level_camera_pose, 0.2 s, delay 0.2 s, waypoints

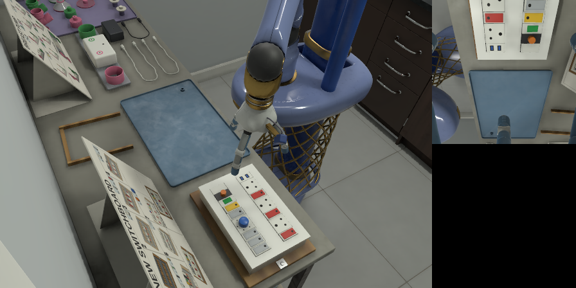R 118 699 625, 0 100 0, -100 0 0, 142, tips 0 -82 147, 71 41 147, -71 41 147. Base. Camera 927, 3 74 67, 100 -5 0
R530675406500600500400500500142t500500500i500500500m500500500 B500500500

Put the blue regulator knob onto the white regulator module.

done
